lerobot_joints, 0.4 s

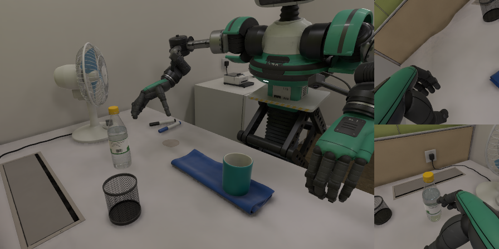R joints 88 71 -91 125 30 -59 128, 558 -210 171, 44 47 -77, 74 -67 1, 96, tips 15 -13 123, 22 105 124, 4 106 126, -13 107 122, -28 104 102. L joints 48 74 -37 111 63 -64 28, 534 330 160, 0 0 -100, -100 9 0, 42, tips 15 -18 124, 21 -75 125, 4 -75 125, -13 -75 122, -27 -78 109. Torso joints 216. Camera 957 419 441, -61 -68 -39, -73 68 -3
{"right_j1.pos": 87.6, "right_j2.pos": 71.0, "right_j3.pos": -90.5, "right_j4.pos": 125.0, "right_j5.pos": 30.1, "right_j6.pos": -59.5, "right_j7.pos": 128.3, "right_grip.pos": 100, "right_thumb_x.pos": 15.0, "right_thumb_y.pos": -12.7, "right_thumb_z.pos": 122.8, "right_index_x.pos": 21.6, "right_index_y.pos": 105.2, "right_index_z.pos": 124.4, "right_middle_x.pos": 4.0, "right_middle_y.pos": 106.3, "right_middle_z.pos": 125.7, "right_ring_x.pos": -12.5, "right_ring_y.pos": 107.0, "right_ring_z.pos": 121.8, "right_little_x.pos": -28.1, "right_little_y.pos": 104.5, "right_little_z.pos": 102.1, "left_j1.pos": 48.1, "left_j2.pos": 73.8, "left_j3.pos": -37.2, "left_j4.pos": 111.3, "left_j5.pos": 62.8, "left_j6.pos": -64.0, "left_j7.pos": 28.2, "left_grip.pos": 44, "left_thumb_x.pos": 15.0, "left_thumb_y.pos": -18.2, "left_thumb_z.pos": 124.2, "left_index_x.pos": 20.8, "left_index_y.pos": -74.8, "left_index_z.pos": 124.8, "left_middle_x.pos": 3.9, "left_middle_y.pos": -75.2, "left_middle_z.pos": 125.5, "left_ring_x.pos": -12.6, "left_ring_y.pos": -75.4, "left_ring_z.pos": 121.7, "left_little_x.pos": -27.3, "left_little_y.pos": -77.7, "left_little_z.pos": 109.1, "t1.pos": 215.6}

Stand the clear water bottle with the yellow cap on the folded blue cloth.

{"right_j1.pos": 82.9, "right_j2.pos": 78.2, "right_j3.pos": -88.2, "right_j4.pos": 112.7, "right_j5.pos": 28.4, "right_j6.pos": -35.6, "right_j7.pos": 128.8, "right_grip.pos": 100, "right_thumb_x.pos": 15.3, "right_thumb_y.pos": -13.4, "right_thumb_z.pos": 122.9, "right_index_x.pos": 21.6, "right_index_y.pos": 105.4, "right_index_z.pos": 124.5, "right_middle_x.pos": 4.0, "right_middle_y.pos": 106.5, "right_middle_z.pos": 125.7, "right_ring_x.pos": -12.5, "right_ring_y.pos": 107.0, "right_ring_z.pos": 121.8, "right_little_x.pos": -28.0, "right_little_y.pos": 104.7, "right_little_z.pos": 102.3, "left_j1.pos": 48.2, "left_j2.pos": 73.7, "left_j3.pos": -37.2, "left_j4.pos": 111.2, "left_j5.pos": 62.7, "left_j6.pos": -64.1, "left_j7.pos": 28.2, "left_grip.pos": 44, "left_thumb_x.pos": 15.0, "left_thumb_y.pos": -18.0, "left_thumb_z.pos": 124.3, "left_index_x.pos": 20.7, "left_index_y.pos": -74.7, "left_index_z.pos": 124.8, "left_middle_x.pos": 3.8, "left_middle_y.pos": -75.6, "left_middle_z.pos": 124.8, "left_ring_x.pos": -12.7, "left_ring_y.pos": -75.4, "left_ring_z.pos": 121.6, "left_little_x.pos": -28.0, "left_little_y.pos": -77.3, "left_little_z.pos": 109.0, "t1.pos": 215.6}
